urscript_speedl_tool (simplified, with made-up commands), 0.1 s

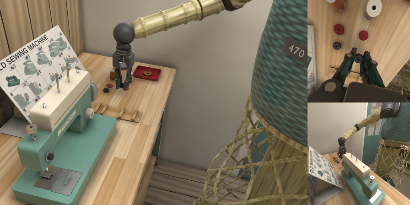R -83 633 1018, 0 100 0, 98 0 -22, 22. Base. Camera 694, 5 58 81, 100 -9 0

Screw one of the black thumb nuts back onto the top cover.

speedl(in_tool([-0.014, 0.001, -0.114, 0.00, 0.00, 0.00]), a=5)
rq_move(228)
set_base([0.000, 0.000, 0.00])
